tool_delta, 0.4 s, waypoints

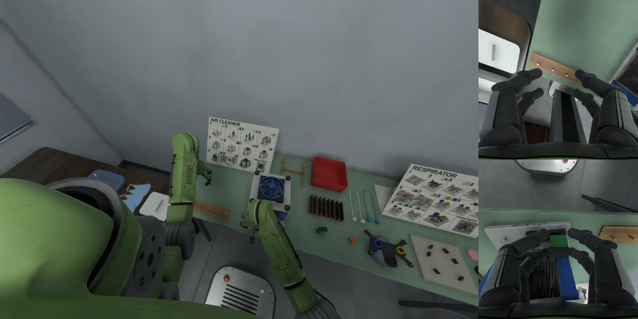R 61 793 243, -5 99 16, -98 -9 20, 29, tips 18 -22 147, 18 22 147, -18 24 147, -18 -23 147. L -188 677 406, 0 100 0, 100 0 8, 51, tips 18 33 147, 18 -33 147, -18 -33 147, -18 33 146. Base. Head 17 52. Camera 887, 0 79 62, 100 0 0

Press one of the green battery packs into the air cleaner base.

R501498505500496500501t500500500i500500501m500485495r500513496 L500500500500500500499t500500500i500500500m500500500r500500500 B500500500
